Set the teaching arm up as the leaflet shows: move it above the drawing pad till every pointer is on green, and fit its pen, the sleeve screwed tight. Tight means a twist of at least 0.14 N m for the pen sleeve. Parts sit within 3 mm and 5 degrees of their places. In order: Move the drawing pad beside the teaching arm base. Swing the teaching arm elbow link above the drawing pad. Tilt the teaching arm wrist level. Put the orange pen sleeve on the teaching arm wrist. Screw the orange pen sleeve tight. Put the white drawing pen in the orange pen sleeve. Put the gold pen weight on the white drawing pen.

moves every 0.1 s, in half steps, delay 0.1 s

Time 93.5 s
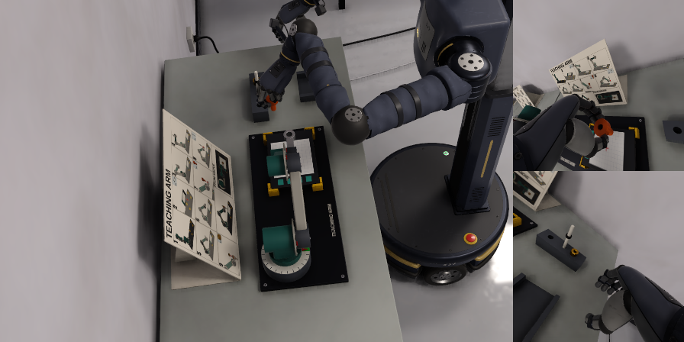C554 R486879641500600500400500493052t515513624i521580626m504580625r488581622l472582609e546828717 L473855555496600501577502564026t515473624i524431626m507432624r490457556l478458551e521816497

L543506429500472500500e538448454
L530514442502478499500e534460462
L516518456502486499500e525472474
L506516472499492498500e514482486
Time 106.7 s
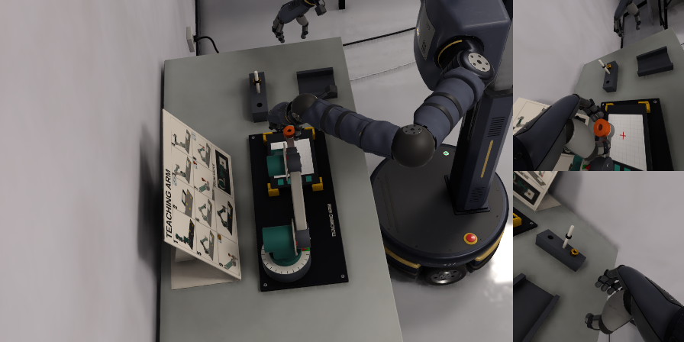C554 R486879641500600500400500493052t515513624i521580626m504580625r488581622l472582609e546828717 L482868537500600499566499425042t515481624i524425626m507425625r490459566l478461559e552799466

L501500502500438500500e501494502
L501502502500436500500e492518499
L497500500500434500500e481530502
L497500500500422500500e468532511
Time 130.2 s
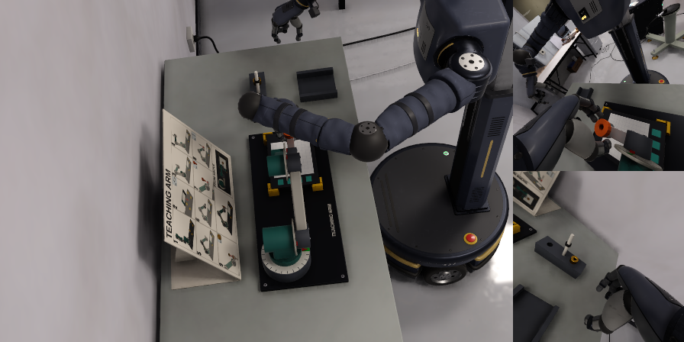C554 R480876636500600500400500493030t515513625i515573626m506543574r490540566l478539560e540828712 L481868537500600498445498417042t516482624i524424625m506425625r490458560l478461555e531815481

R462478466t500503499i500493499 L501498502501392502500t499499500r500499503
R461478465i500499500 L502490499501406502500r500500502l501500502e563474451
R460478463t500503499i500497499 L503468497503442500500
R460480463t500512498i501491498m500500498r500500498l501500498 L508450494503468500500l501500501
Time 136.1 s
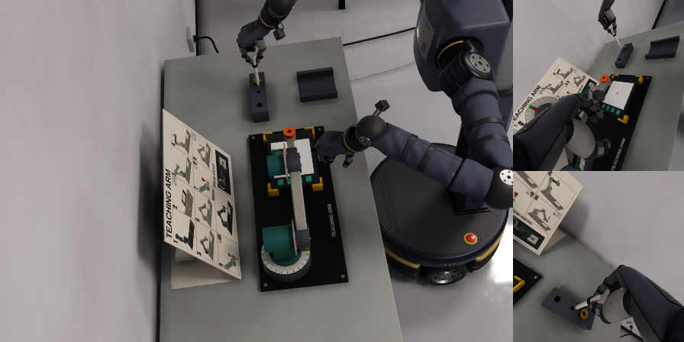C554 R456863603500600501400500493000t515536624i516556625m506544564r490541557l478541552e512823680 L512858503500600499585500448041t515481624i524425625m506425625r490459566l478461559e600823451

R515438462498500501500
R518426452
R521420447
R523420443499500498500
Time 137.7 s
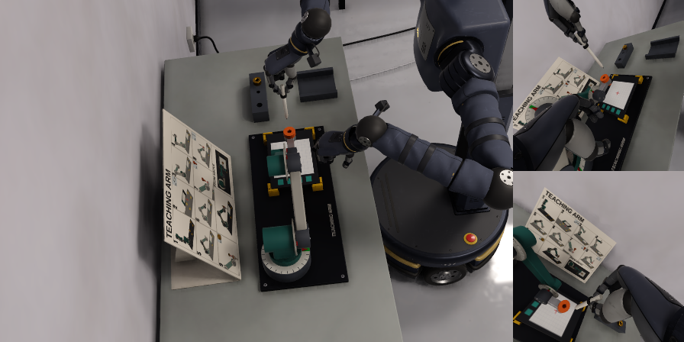C554 R480834543501600496400501493000t515536624i516556625m506545562r490542556l478542551e510797627 L512858503500600499585500448041t515481624i524425625m506425625r490459566l478461559e600822451

R502508483t502511497r500501499e509488485
hold
R500500500
hold
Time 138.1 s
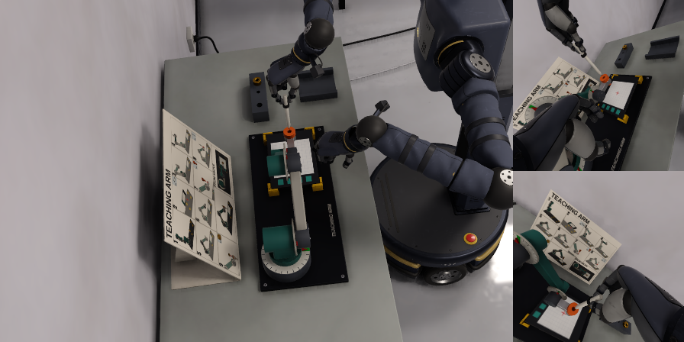C554 R481836538501600496400501493000t515536624i516556625m506545562r490543556l478542551e512794623 L512858503500600500585500448041t515481624i524425625m506425625r490459566l478461559e600823451

hold
R498498501
R498500501499500498500
R500506503
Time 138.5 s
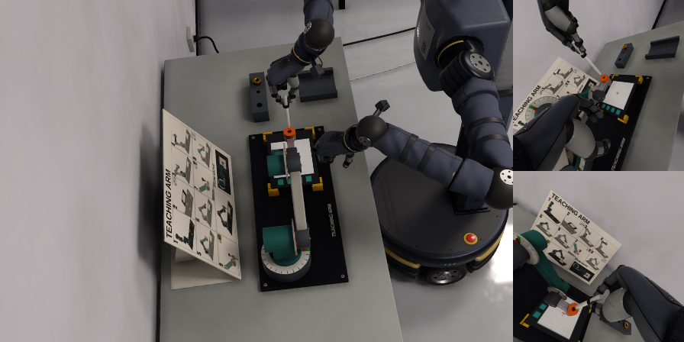C554 R481836538501600496400501493000t516536624i516556625m506545562r490543555l478542551e512794623 L512858503500600500585500448041t515481624i524425625m506425625r490459566l478461559e600823451

R501514502
R500520500
R502526499
R502528499
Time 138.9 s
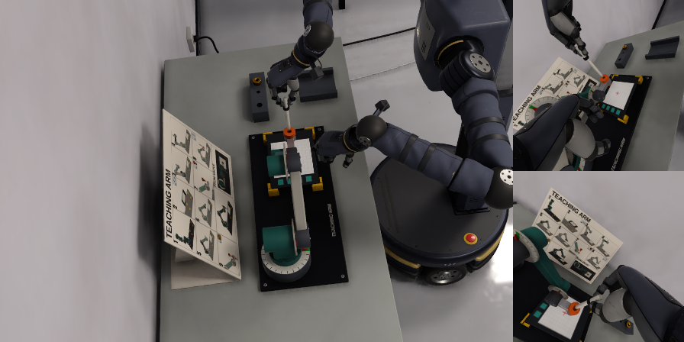C554 R481839538502600495400502493000t516536624i516556625m506545562r490543555l478542551e512796624 L512858503500600499585500448041t515481624i524425625m506425625r490459566l478461559e600823451

R500530500
R498538501
R500548500
R500554500
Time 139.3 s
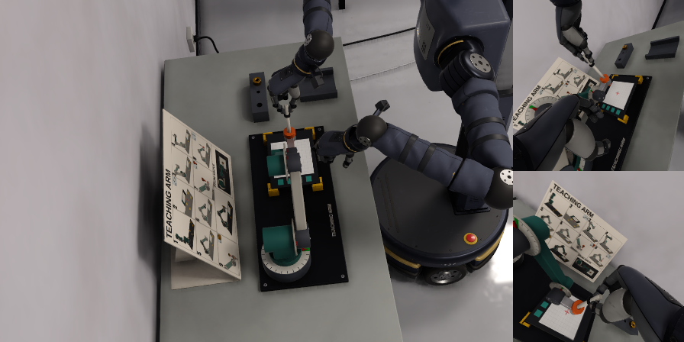C554 R481847538502600496400502493000t516536624i516556625m506545562r490543555l478542551e511799624 L512858503500600499585500448041t515481624i524425625m506425625r490459566l478461559e600823451

R500554500
R500550500
R500542500e493536498
R502534499e493540501
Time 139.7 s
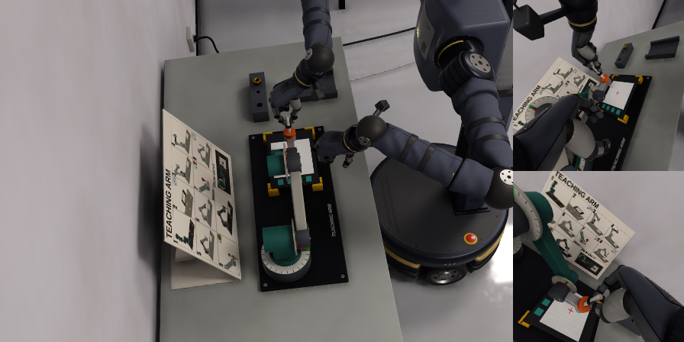C554 R481858538502600496400502493000t516536624i516556625m506545562r490543555l478542551e509805624 L512858503500600499585500448041t515481624i524425625m506425625r490459566l478461559e600823451

R500524500e494534499
R500512500e497518500
Re500504500
hold
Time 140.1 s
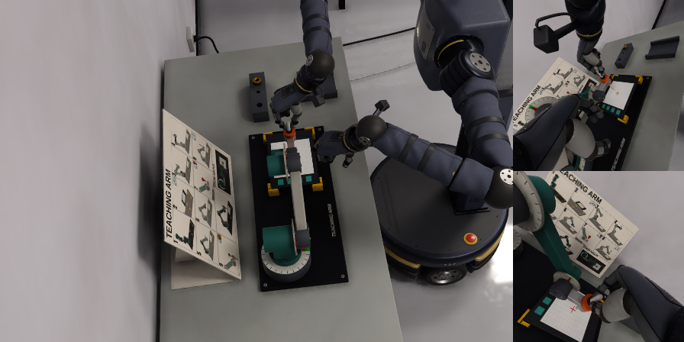C554 R481863538502600495400502493000t515536624i516556625m506545562r490543555l478542551e508811624 L512858503500600499585500448041t515481624i524425625m506425625r490459566l478461559e600822451

hold
Rt502508497i501492497
R500498500t500503499i500497499
R500494500t500499500i500501500
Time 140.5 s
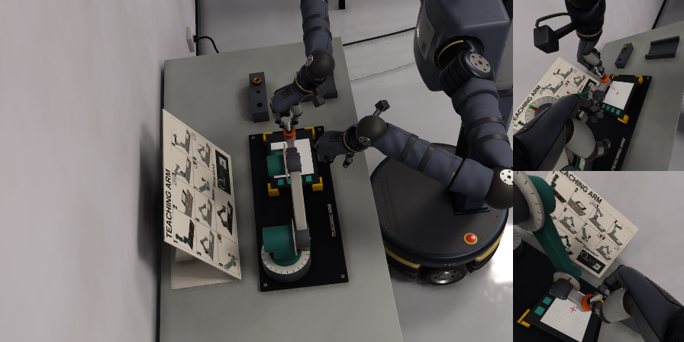C554 R481863538502600496400502493000t516536624i516556625m506545562r490543555l478542551e508811624 L512858503500600499585500448041t515481624i524425625m506425625r490459566l478461559e600823451

R501488502t500498500i500502500
R501472502t500497500i500503500
R500452503t500496500i499504500
R493438513t500488500i499513500m500499505r500499504l500498503
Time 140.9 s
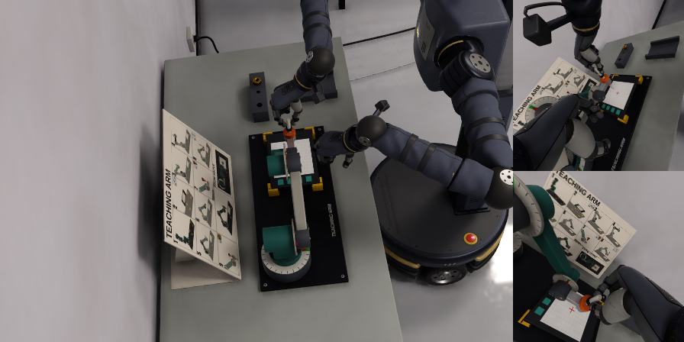C554 R481858538502600495400502493003t515533624i516558625m506545562r490543555l478542551e508810624 L512858503500600500585500448041t515481624i524425625m506425625r490459566l478461559e600823451

R487440531t500485500i499517500m500499504l501497505
R477474557501500502500m500499508r500498507l500499503
R466512582r500499503l501499505
R462532593503500500500m500500506r500500502
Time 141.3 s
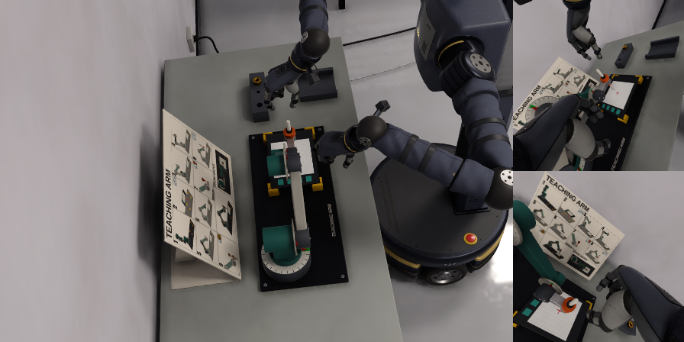C554 R477850547501600496400501493025t515519624i515575625m506543569r490541561l478540555e508804630 L512858503500600500585500448041t515481624i524425625m506425625r490459566l478461559e600823451

R462534593m500500504r500500502l501499504
R463532591
R463530591503500500500r500500502
R463532591r500500502l500500501
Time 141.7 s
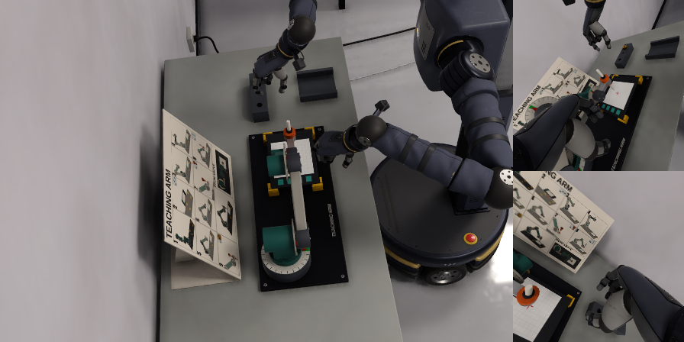C554 R469857567501600497400501493027t515517624i515576625m506543574r490541564l479539559e506808649 L512858503500600500585500448041t515481624i524425625m506425625r490459566l478461559e600823451

R465534590503500500500r500500502
R463534591
R465538590
R471542582503500500500
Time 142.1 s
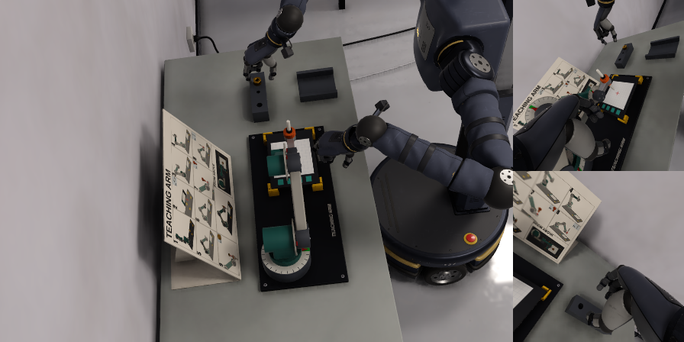C554 R461865588501600499400500493027t515517624i515576625m506543574r490541565l478539560e508812666 L512858503500600500585500448041t515481624i524425625m506425625r490459566l478461559e600823451

R478542572
R485544561
R489544553
R492546548
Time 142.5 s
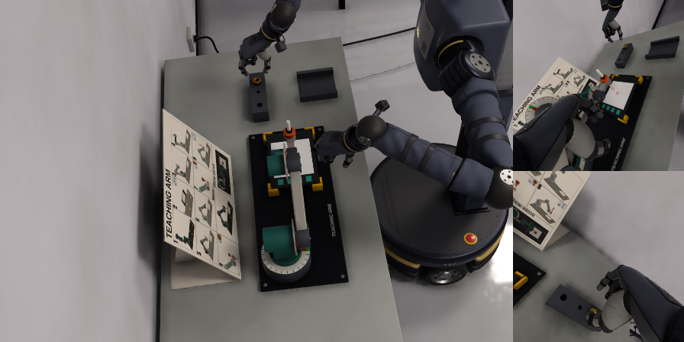C554 R456874603500600500400500493027t515517624i515576625m506543574r490541566l478539560e512817679 L512858503500600500585500448041t515481624i524425625m506425625r490459566l478461559e600823451

R495548545
R497544538
R498534530
R500518516
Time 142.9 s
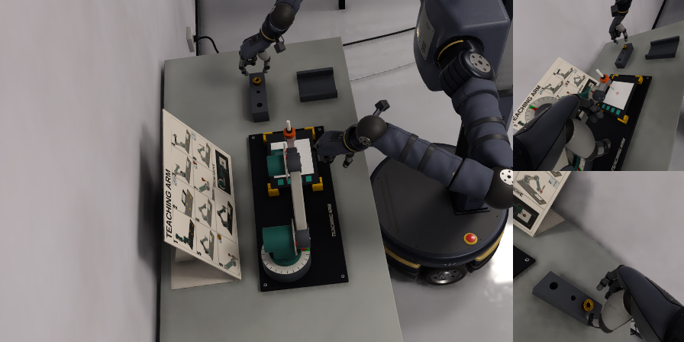C554 R455884612500600500400500493027t515517624i515576625m506543574r490541566l478539560e515822685 L512858503500600499585500448041t515481624i524425625m506425625r490459566l478461559e600823451

hold
hold
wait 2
R498520501
R498540501501500502500
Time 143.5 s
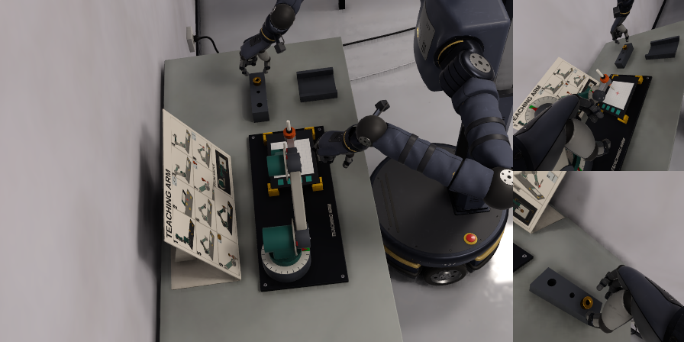C554 R455885613500600500400500493027t515517624i515576625m506543574r490541566l478539560e516823687 L512858503500600499585500448041t515481624i524425625m506425625r490459566l478461559e600823451

R500546503
R500538503
R500522500
R500508500
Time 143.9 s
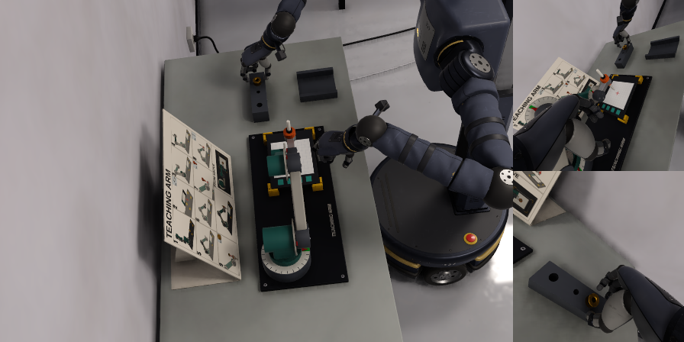C554 R455894613500600501400500493027t515517624i515576625m506543574r490541566l478539560e516827686 L512858503500600499585500448041t515481624i524425625m506425625r490459566l478461559e600823451

hold
hold
Rt500505500i500495500
hold
Ri500495500
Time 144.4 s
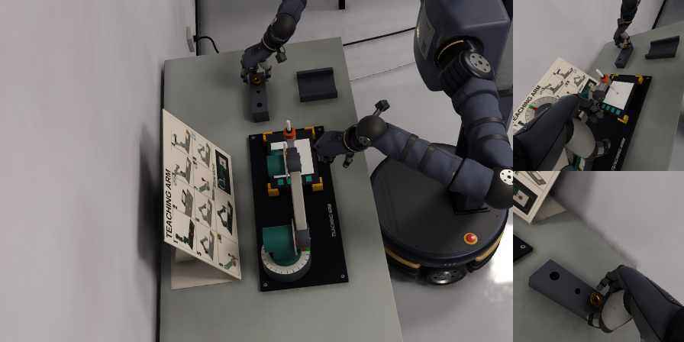C554 R455895613500600501400500493026t515518624i515575625m506543574r490541566l478539560e516828686 L512858503500600499585500448041t515481624i524425625m506425625r490459566l478461559e600823451

Rt500504500i500495500
Ri500495500
Rt500503500i500495500
Rt500504500i500495500
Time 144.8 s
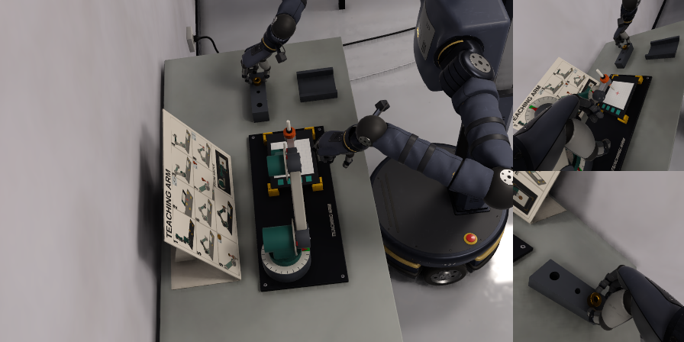C554 R455895613500600501400500493017t515523624i515569626m507543574r490541566l478539560e516828686 L512858503500600499585500448041t515481624i524425625m506425625r490459566l478461559e600823451

Rt500504500i500495500
Ri500494500
Rt500499500i500498500
Rt500505499i501494498l500500499
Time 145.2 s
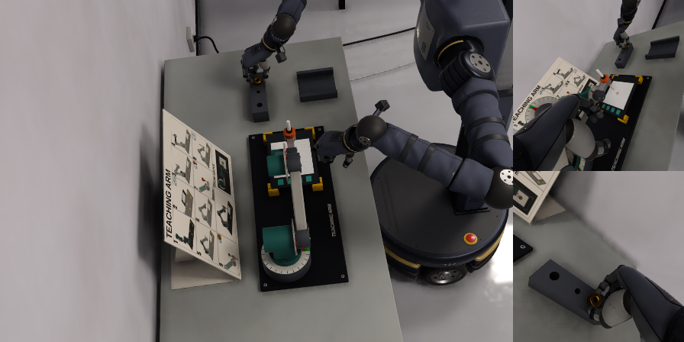C554 R455895613500600501400500493012t515526624i515564626m507543574r490541566l478539560e516828686 L512858503500600499585500448041t515481624i524425625m506425625r490459566l478461559e600823451

Rt501511497i502489496m500500497r500500497l501500497
Rt501516496i502486495
Ri502488496m500500497r500500497
R500490500i502487496m500500497r500500497l501501497
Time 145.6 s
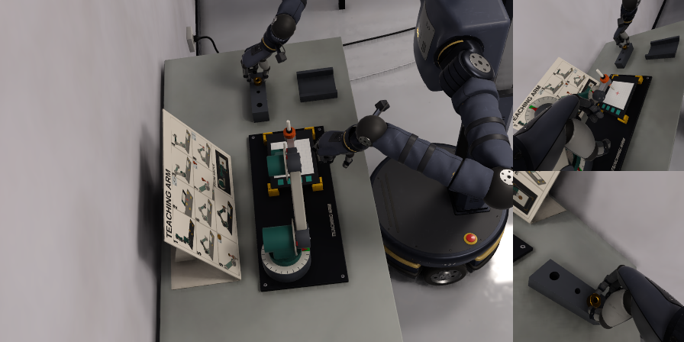C554 R455895613500600501400500493011t515527624i515562625m507543572r490541563l479539557e516828686 L512858503500600499585500448041t515481624i524425625m506425625r490459566l478461559e600823451

R500476500m500500497
R500462500m500500497r500500497
R501454502m500500497r500501497l500500498
R501456502
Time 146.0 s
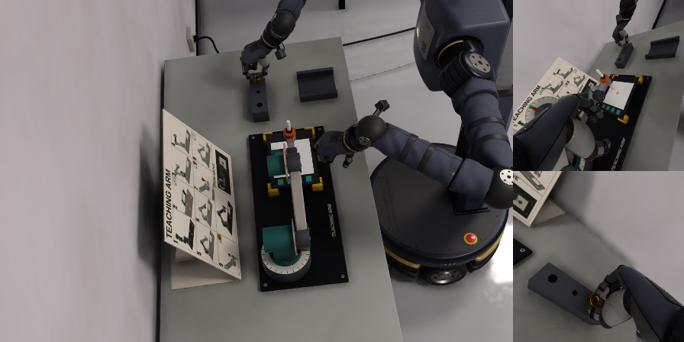C554 R455891613500600501400500493010t515527624i516562625m507544568r490541560l479540555e516825686 L512858503500600499585500448041t515481624i524425625m506425625r490459566l478461559e600823451

R502464499m500500497r500501497l500500498
R502476499
Rm500500497l500501498
Rt502514496m500501498r500501499
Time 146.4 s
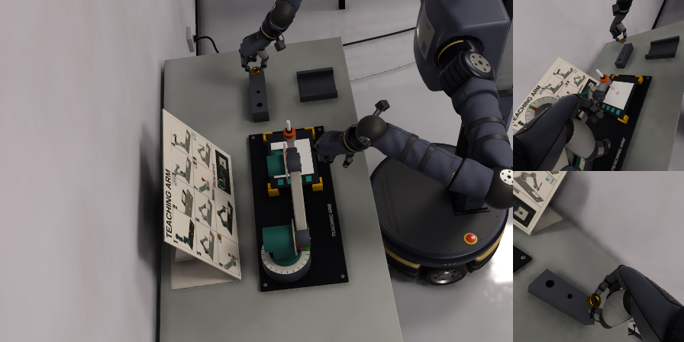C554 R455883613500600500400500493010t515527624i516562625m507544565r490541557l479540552e516822687 L512858503500600499585500448041t515481624i524425625m506425625r490459566l478461559e600823451

hold
hold
R504480486
R509456472
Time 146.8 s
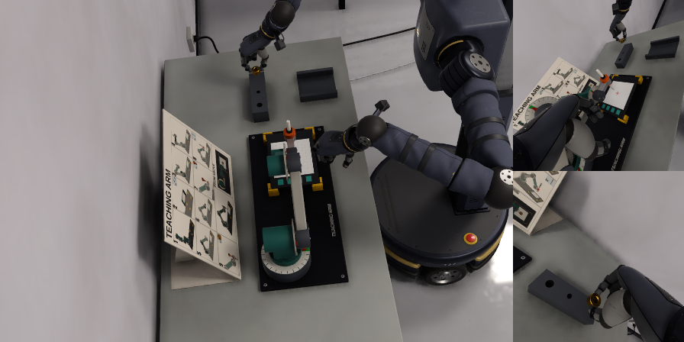C554 R455883614500600501400500493011t515528624i515562625m507545563r490542556l478541551e516822687 L512858503500600499585500448041t515481624i524425625m506425625r490459566l478461559e600823451

R513434459498500501500
R518422452
R520414448
R518412446
